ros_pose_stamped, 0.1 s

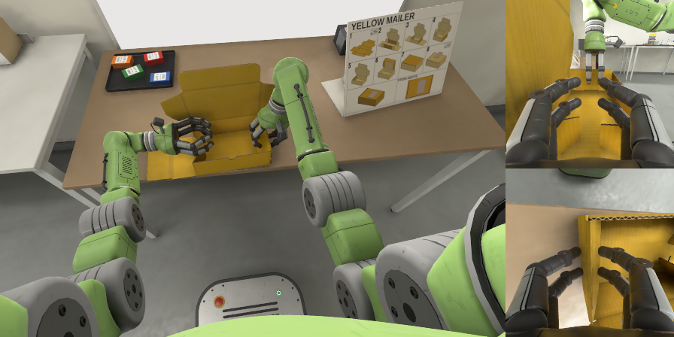R 561 -110 784, -1 22 -98, -5 98 22, 23, tips 19 -20 144, 18 20 144, -18 19 144, -18 -18 144. L 570 65 834, 4 -100 -2, -100 -4 -2, 26, tips 19 21 147, 18 -21 147, -18 -21 146, -18 21 147. Base. Camera 97 -9 1429, 49 -7 -87, -13 -99 0
right_pose: {position: {x: 0.5615, y: -0.1097, z: 0.7837}, orientation: {x: 0.023, y: -0.994, z: -0.109, w: 0.003}}
right_gripper: {position: 0.0231}
right_thumb: {thumb_x: 0.0185, thumb_y: -0.0196, thumb_z: 0.1444}
right_index: {index_x: 0.0184, index_y: 0.0195, index_z: 0.1441}
right_middle: {middle_x: -0.0184, middle_y: 0.0193, middle_z: 0.1443}
right_ring: {ring_x: -0.0184, ring_y: -0.0181, ring_z: 0.1441}
left_pose: {position: {x: 0.5704, y: 0.0651, z: 0.8337}, orientation: {x: 0.511, y: -0.500, z: 0.507, w: 0.481}}
left_gripper: {position: 0.0256}
left_thumb: {thumb_x: 0.0188, thumb_y: 0.0207, thumb_z: 0.1466}
left_index: {index_x: 0.0184, index_y: -0.0209, index_z: 0.1468}
left_middle: {middle_x: -0.0184, middle_y: -0.0208, middle_z: 0.1460}
left_ring: {ring_x: -0.0184, ring_y: 0.0215, ring_z: 0.1469}
base: {forward: 0.0000, left: 0.0000, turn_left: 0.000}

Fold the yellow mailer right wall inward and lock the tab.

right_pose: {position: {x: 0.5616, y: -0.1099, z: 0.7818}, orientation: {x: 0.023, y: -0.996, z: -0.092, w: 0.003}}
right_gripper: {position: 0.0040}
right_thumb: {thumb_x: 0.0185, thumb_y: -0.0136, thumb_z: 0.1434}
right_index: {index_x: 0.0184, index_y: 0.0105, index_z: 0.1421}
right_middle: {middle_x: -0.0184, middle_y: 0.0103, middle_z: 0.1423}
right_ring: {ring_x: -0.0184, ring_y: -0.0091, ring_z: 0.1421}
left_pose: {position: {x: 0.5692, y: 0.0646, z: 0.8280}, orientation: {x: 0.510, y: -0.496, z: 0.509, w: 0.485}}
left_gripper: {position: 0.0258}
left_index: {index_x: 0.0184, index_y: -0.0210, index_z: 0.1470}
left_middle: {middle_x: -0.0184, middle_y: -0.0211, middle_z: 0.1459}
left_ring: {ring_x: -0.0184, ring_y: 0.0217, ring_z: 0.1470}
